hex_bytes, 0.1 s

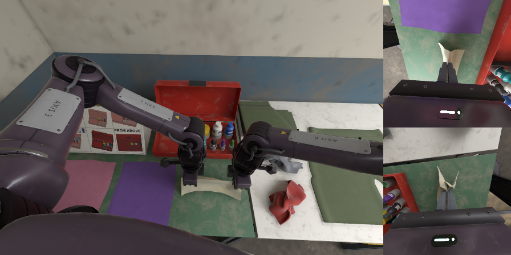R 169 649 239, 0 100 0, -6 0 -100, 3. L -2 649 251, 0 100 0, 6 0 100, 2. Base. Head 17 52. Camera 759, 0 79 62, 100 0 0

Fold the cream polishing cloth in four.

7FB79B7C6800800800F647FC8677CE800800800FFF800800800800800
